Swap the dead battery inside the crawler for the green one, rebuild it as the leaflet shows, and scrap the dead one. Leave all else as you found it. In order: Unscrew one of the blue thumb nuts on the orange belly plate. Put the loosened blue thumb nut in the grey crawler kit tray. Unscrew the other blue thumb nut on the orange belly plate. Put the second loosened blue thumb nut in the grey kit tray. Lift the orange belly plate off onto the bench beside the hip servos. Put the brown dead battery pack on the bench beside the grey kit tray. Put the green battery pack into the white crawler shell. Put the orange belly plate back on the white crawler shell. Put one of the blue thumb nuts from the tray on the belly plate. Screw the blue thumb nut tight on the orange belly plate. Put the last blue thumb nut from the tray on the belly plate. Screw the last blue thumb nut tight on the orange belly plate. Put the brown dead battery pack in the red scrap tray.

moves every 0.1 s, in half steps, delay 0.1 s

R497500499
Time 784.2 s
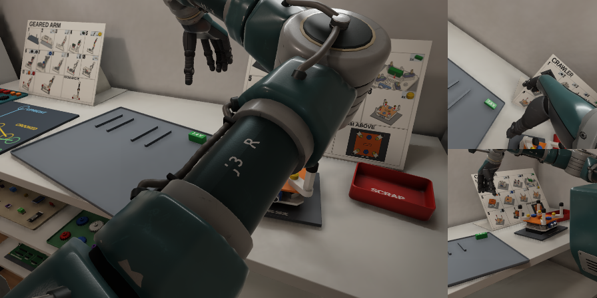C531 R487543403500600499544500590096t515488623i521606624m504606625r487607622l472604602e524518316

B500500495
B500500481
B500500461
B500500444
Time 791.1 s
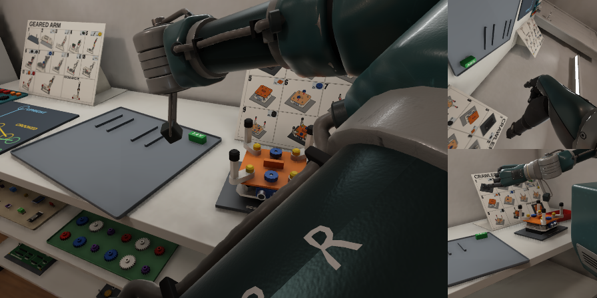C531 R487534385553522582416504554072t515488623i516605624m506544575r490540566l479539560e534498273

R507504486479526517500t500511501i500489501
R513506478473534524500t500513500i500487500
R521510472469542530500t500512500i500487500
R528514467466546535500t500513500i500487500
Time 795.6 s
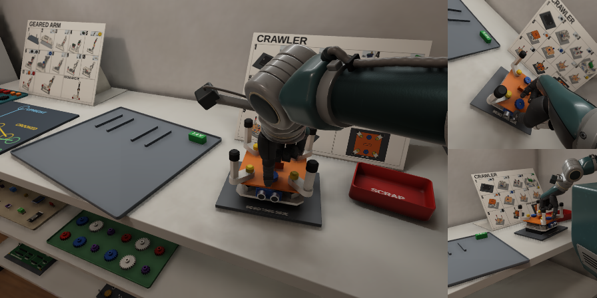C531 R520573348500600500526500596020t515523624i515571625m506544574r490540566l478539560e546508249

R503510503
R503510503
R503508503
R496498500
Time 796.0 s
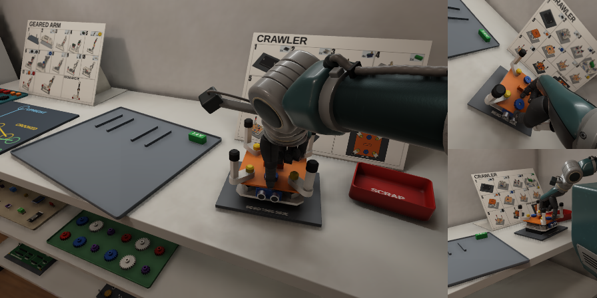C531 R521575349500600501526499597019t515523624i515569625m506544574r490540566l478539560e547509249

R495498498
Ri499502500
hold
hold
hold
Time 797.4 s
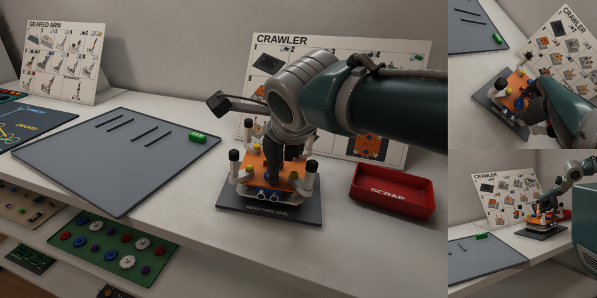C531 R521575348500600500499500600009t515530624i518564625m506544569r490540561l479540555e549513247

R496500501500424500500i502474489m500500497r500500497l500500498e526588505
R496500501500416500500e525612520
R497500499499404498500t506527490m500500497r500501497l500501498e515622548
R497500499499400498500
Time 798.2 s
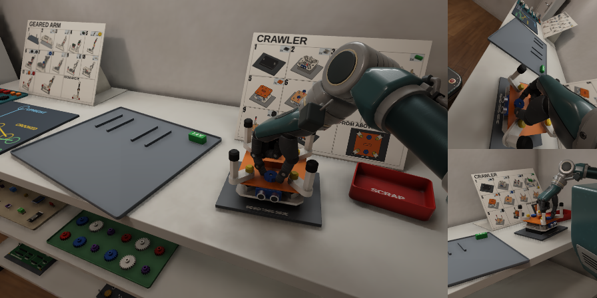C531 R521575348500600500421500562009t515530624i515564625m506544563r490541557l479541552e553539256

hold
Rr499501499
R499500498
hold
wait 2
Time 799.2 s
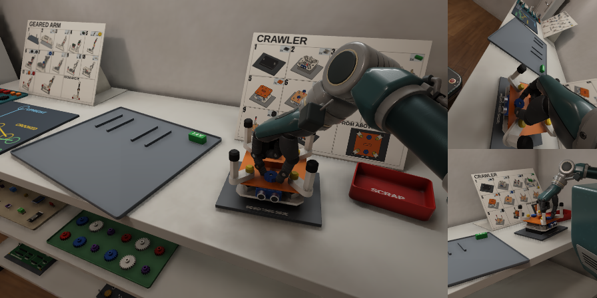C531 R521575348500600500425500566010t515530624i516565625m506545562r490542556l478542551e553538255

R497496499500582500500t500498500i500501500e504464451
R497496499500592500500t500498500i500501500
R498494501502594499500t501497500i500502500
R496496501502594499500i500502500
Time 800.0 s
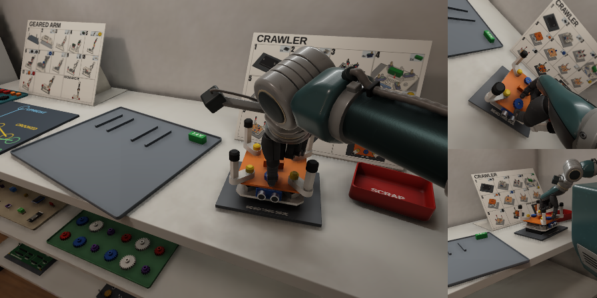C531 R522574348500600500528500596017t516525624i515569626m506545563r490542556l478541551e551523250

R498500501500620500500m500500506r500500503l500499503
R496502501499626498500m500501505r500500502l500500502e457468608
R496504501499620498500m500500502r500500502
R496502500499578498500m500500502l501500502
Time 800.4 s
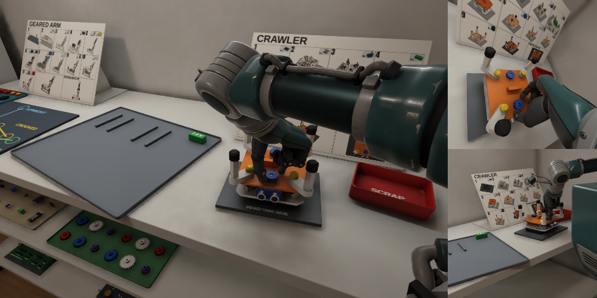C531 R521574348500600500593500537018t515524624i515570626m506543573r490540562l478539556e543515272

R497502497497532499500r500500502
Rr500500502l500500502
Rr500500502l500500502
hold
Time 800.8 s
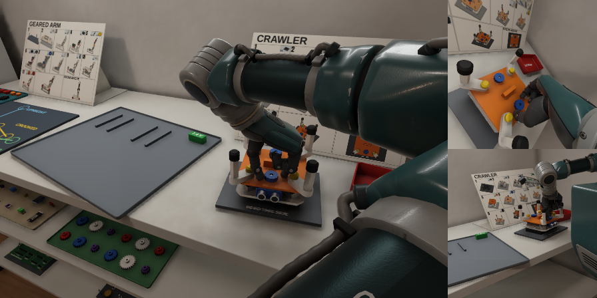C531 R522575348501600500599499514017t515524624i515570626m506543574r490540565l479539558e541515276

hold
R496498501
R494498502
hold
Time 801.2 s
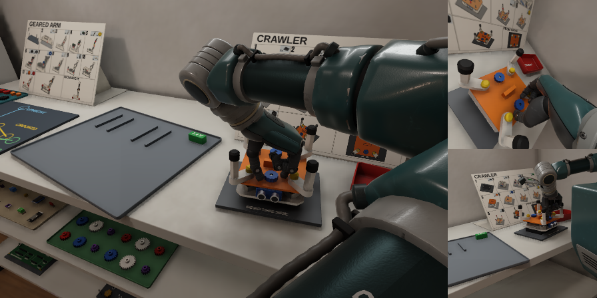C531 R521575348501600499599499514018t515524624i515570626m506543574r490540566l478539560e541515276

hold
R497500499
hold
R499500498t500504500i500495500
hold
R499500496501498502500i500494500
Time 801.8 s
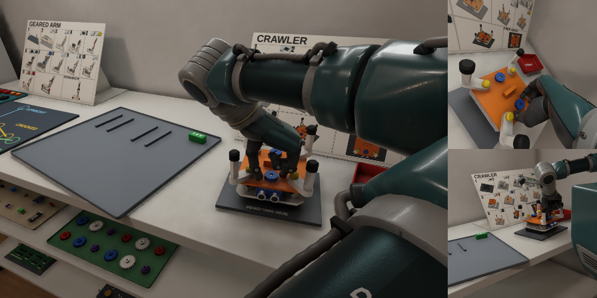C531 R521575348501600499599500514015t515526624i515568626m506543574r490540566l478539560e541515276

R497500497501494502500t500501500i500498499
R497500499500488500500t500505499i501494498m500500499r500500499l501500499
R496500501499482498500t500512497i501489496m500500497r500500497l501500497
R498500501500456500500t501515496i502486496e516500464
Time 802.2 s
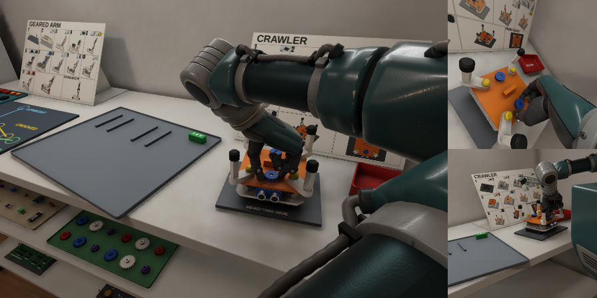C531 R521575348500600500598500518012t516527624i516565625m506543574r490540566l479539559e542516275

R498500501500418500500m500500497r500500497l501500497
R497500499500388500500i502486496m500500497r500500497l501500497
R497500499500380500500t500514496m500500497e541536398
R496498501502394499500m500500497r500500497l500500498e528526414
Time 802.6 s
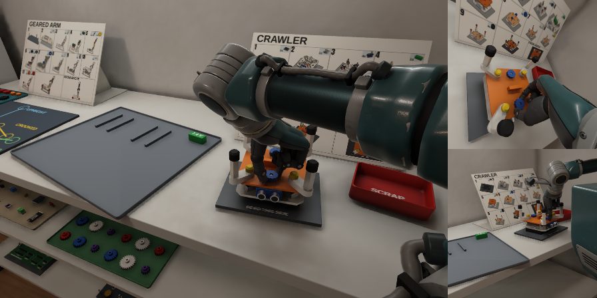C531 R521575348500600499577501563010t517529624i516564625m506543570r490540562l479539556e547518263

R496498501502428499500m500500497r500501497l500500498e515514445
R498498501503456501500
R498498501501468502500t499513496m500500497r500501498l500501498
R498498501501470502500e505510481
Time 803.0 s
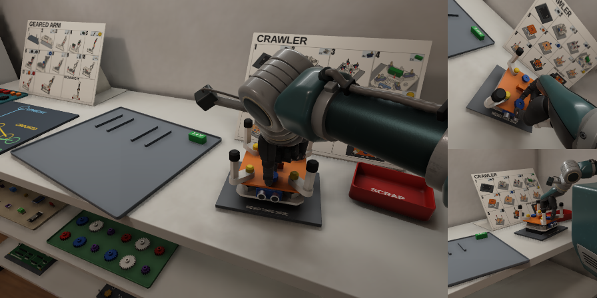C531 R521575348501600500532500595010t517529624i515564625m507543566r490541558l479539553e551521251

R498498501500470500500
R497498499500470500500t499514496m500501498r500501499l500501499
R497498499500470500500
R497498499500462500500
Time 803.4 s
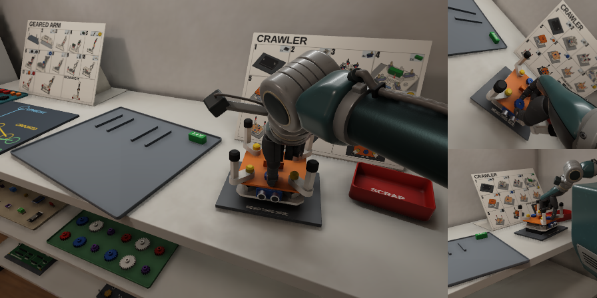C531 R521575348500600500511500599010t516529624i515564625m507544564r490541557l478540552e552523248

R497498499500442500500r500501499l500501499
R498498501500422500500
R498498501500410500500e508570525
R496498500499400498500e504602552
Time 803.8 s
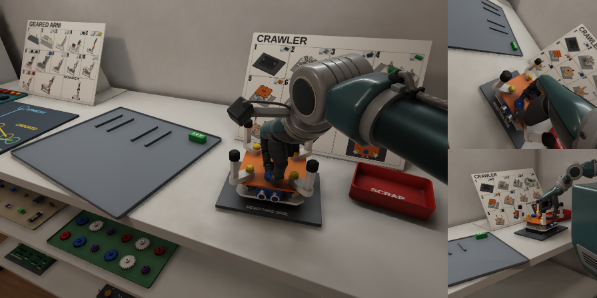C531 R521575348500600500472500596010t516529624i515564625m507544563r490542556l478542551e553528247

R497500499500402500500
R497500499501436502500
R496498500500474500500
hold
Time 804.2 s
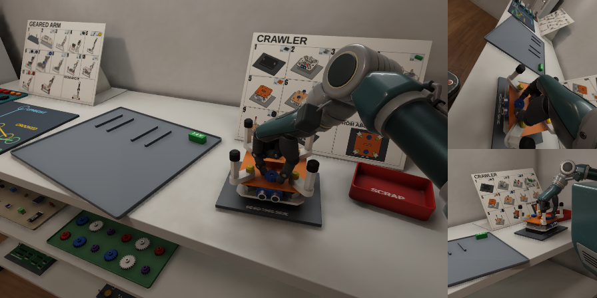C531 R521575348499600500423499563011t516529624i515564625m507544563r490542556l478542550e553543257

hold
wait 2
R497498499
R499498498t499513496i503485495m500501500r499501500
hold
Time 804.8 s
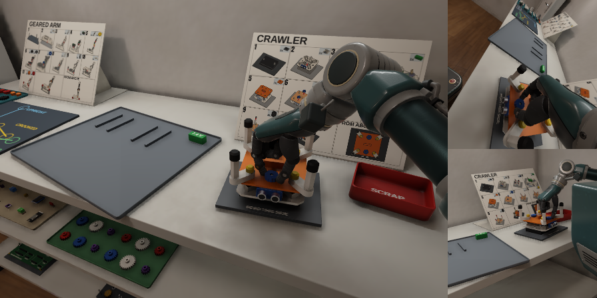C531 R521575348500600500421500562011t516529624i515564625m507544563r490542556l478542550e553543257

hold
R497496499500514500500t499509498i501489497
R497496499500530500500t500503499i500497499
R497496499500558500500t501500500i500501500
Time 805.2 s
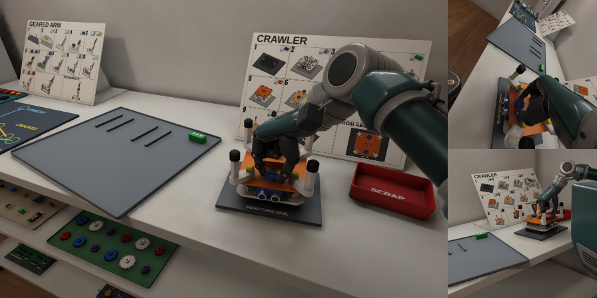C531 R521575348500600500428500569012t514528624i516565625m507545563r490543556l478542550e553542255

R498494501499584498500t502499500i500501500
R498494501500596500500t501498500i500502500
R496496500502598499500t501497500i500501500
R496498500500598500500t500498500
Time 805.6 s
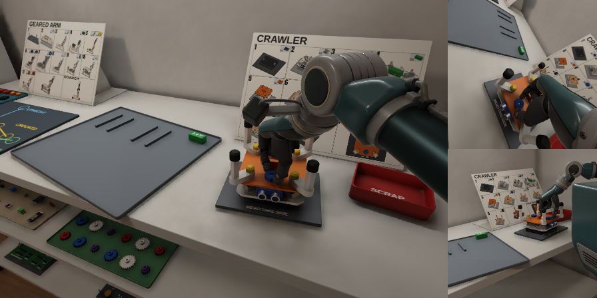C531 R521574348500600499473501596015t515527624i516567625m507545563r490543556l478542550e554539249

R496498500500600500500i500501500e495480521
R496498501500604500500
R498500501500610500500
R498500501500618500500m500499504r501498503l501499503
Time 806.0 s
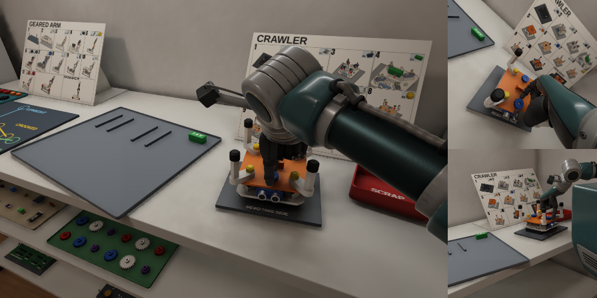C531 R521574348500600500543500590017t516525624i516568625m507545563r490543556l478542550e553534252

R496502500499624498500t500499500i500501500m500499506r500499503l500499503e466470604
R496504500499626498500m500500506r500498506l501498506e451434604
R496504500499600498500i499501500m500500506l500499503e449422578
R499500496499554498500m500499505
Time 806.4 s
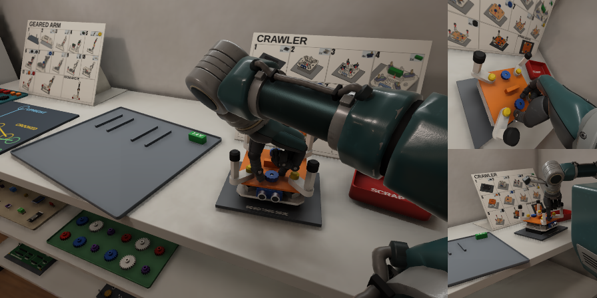C531 R521574348500600501596500527017t515525624i516569625m507545569r490541561l478540555e547526271

R499500496497518499500m500500502r500500502l500500502
Rm499500502r500500502
Rm499500502r500500502
Rt499503501i500495500r500499503l501499502
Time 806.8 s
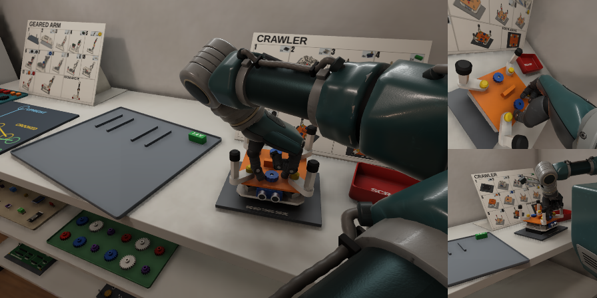C531 R522574348500600500599500513017t515525624i515570625m506544573r490541564l478540557e543520276

R496498500498498501500m500500501l501499502e499488496
R497498499500496500500t499504500i500494500e496480495
R498498501500494500500t500503500i500498500e497478493
R497500499500490500500t501507498i501494498r500501499e500486489
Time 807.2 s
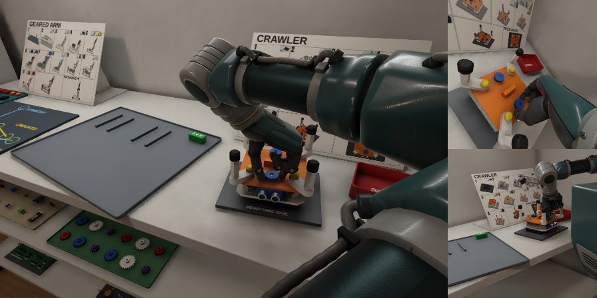C531 R521574348500600500599500515013t515527625i515566626m506544574r490540566l479539559e542518276

R497500499500482500500t501512497i502489497m500500497r500500497l500500498
R498500501500456500500l501500497
R498500501500416500500i502488497m500500497r500500497
R496500501500388500500t501511497m500500497r500500497l501501497
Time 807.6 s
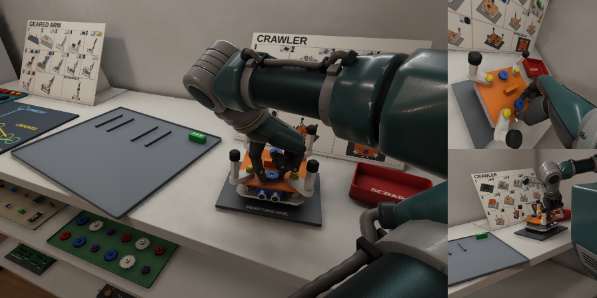C531 R521575348500600499593500537011t515528624i515564625m506544571r490540564l479539557e544516272

R496500501500380500500t501513497m500500497r500500497
R496500501500384500500t501515496i502485496m500500497r500500497l500500498
R496500500500392500500i502485495m500500497r500500497l500500498
R496498500501400502500i502484495m500500497l500500498
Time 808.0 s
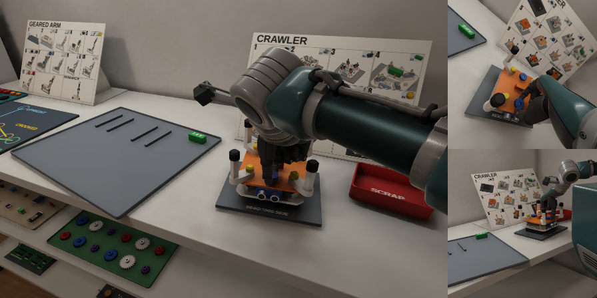C531 R521575348501600499536501593010t515529624i515564626m506544568r490540560l479539554e551524254

R496498501501404502500m500500497r500501497l500501498
R496500501501406502500
R496498501501404502500m500501497l500501499
R496498501500398500500e501578545
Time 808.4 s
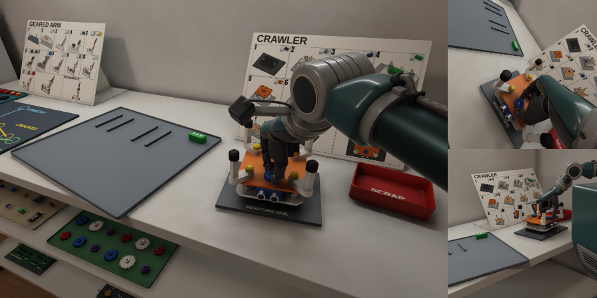C531 R521574348500600499462501593010t516529624i515564625m506544564r490541557l478540552e553533249

R496498500500396500500r500501499l500501499
R496500500501426502500
R496498500502466499500
R497498497t500515495r499502499
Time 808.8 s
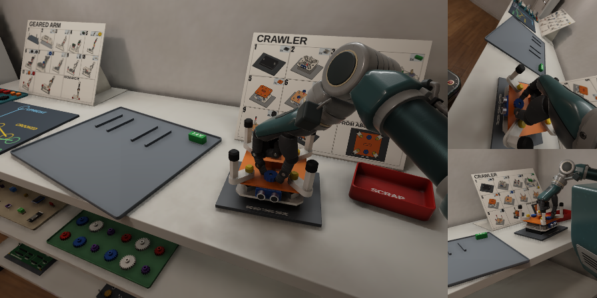C531 R521574349500600500422500562011t516529624i515564625m506545563r490541556l478541551e553543257

hold
R497498499498500501500
Rt500513497i502487496
R497498499500510500500t500505499i501494499
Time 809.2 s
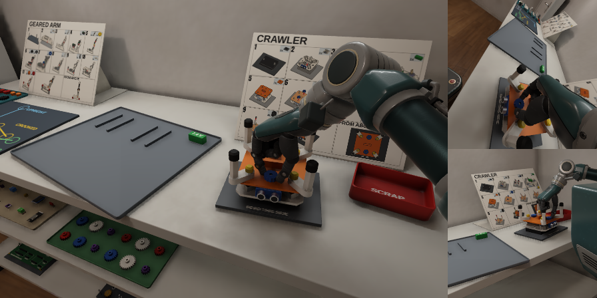C531 R521574348499600500421500562011t515529624i515564625m506545563r490543556l478541551e553543258

R498498501499524498500t500499500i500501500
R500498500499552498500
R498496501499580498500t501498500i500502500
R497496499502596499500t501498500i500502500
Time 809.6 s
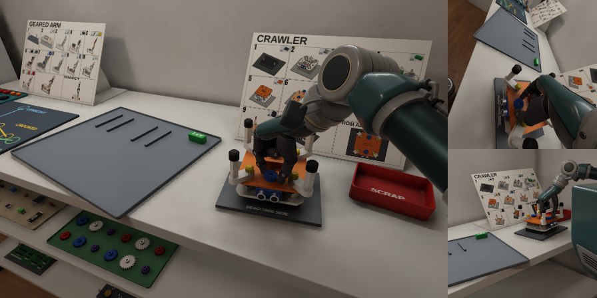C531 R521574349500600499440501580014t514527624i515566626m506545563r489543556l478541551e553542254

R496496500502598499500t500497500i500503500
R496498500501596502500m500500501r500499501
R496498500500600500500m500499505r500498504l501498503e498486516
R497498499500604500500t500499500i500501500m500498507r500499503l501498505
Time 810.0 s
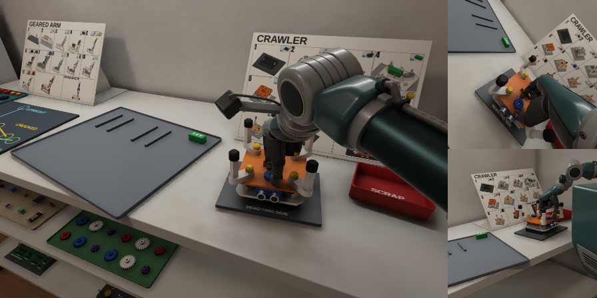C531 R521574348500600499504501600018t515524624i515569626m506545563r490542556l478541551e554536249

R498498501502608499500m500498508r500499507l500499504
R497500499500616500500m500498504l500500502e479470582
R497502499499624498500m500500502r500500504l500500502
R496504500497626499500m500500502r500500502e453440605
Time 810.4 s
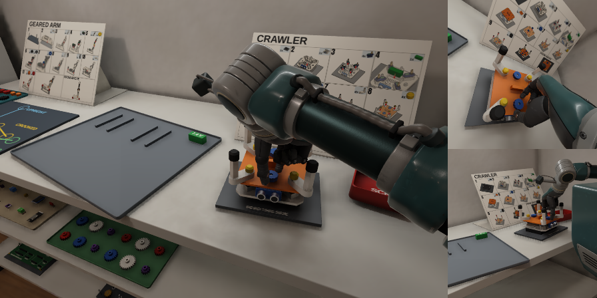C531 R521574348499600500573501568017t515524624i515570626m506542571r490541563l478540556e551532260

R497504499497608499500r500500502e448420585
R499498498499564496500l501500502
R499498496499524498500m500501501r500499501
Rm500501501
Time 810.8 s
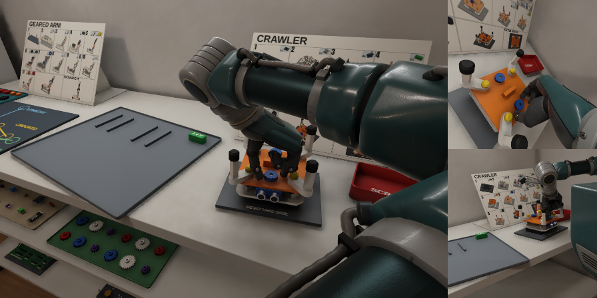C531 R521574348501600500599499514017t515524624i515570626m506542573r490541565l478539558e543521276

Rl500500501
Rt500504500i500495500m500501501e496492501
R494500502498498501500t500505500i500494500
R496500500500496500500i500494500e495484498
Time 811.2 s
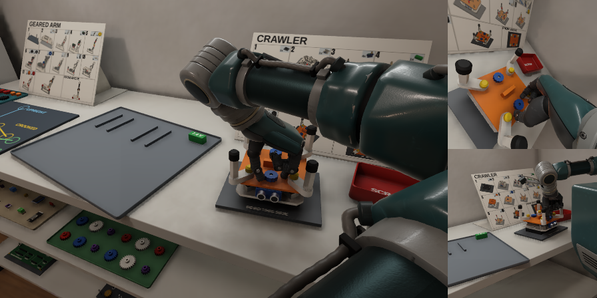C531 R521575348500600500599500513015t515525624i515568626m507543574r490540566l478539559e543520276

R497500499500494500500t500502499i500497499e495478493
R497500499500490500500t501506498i501494497m500500498r500501498l501500499e498482490
R498500501500484500500t501512497i502489496m500500497r500500497l501500497
R498498501500464500500t501513497i502488496m500500497
